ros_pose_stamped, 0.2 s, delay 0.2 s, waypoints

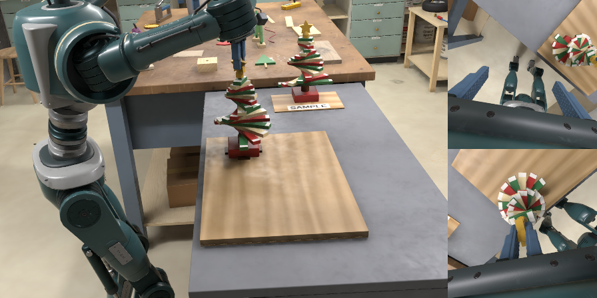R 442 -123 292, -1 0 -100, -84 -55 1, 12. L 401 112 430, 0 0 -100, 0 -100 0, 110. Base. Camera -139 -1273 708, 36 81 -47, 90 -44 -7
right_pose: {position: {x: 0.4423, y: -0.1227, z: 0.2923}, orientation: {x: 0.879, y: -0.476, z: -0.004, w: 0.001}}
right_gripper: {position: 0.0119}
left_pose: {position: {x: 0.4014, y: 0.1116, z: 0.4303}, orientation: {x: 1.000, y: 0.000, z: 0.000, w: 0.000}}
left_gripper: {position: 0.1100}
base: {forward: 0.0000, left: 0.0000, turn_left: 0.000}

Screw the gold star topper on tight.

right_pose: {position: {x: 0.4423, y: -0.1233, z: 0.2930}, orientation: {x: 0.764, y: -0.645, z: -0.001, w: 0.006}}
right_gripper: {position: 0.0072}
left_pose: {position: {x: 0.4015, y: 0.1116, z: 0.4304}, orientation: {x: 1.000, y: 0.001, z: 0.000, w: 0.000}}
base: {forward: -0.0006, left: 0.0002, turn_left: 0.000}
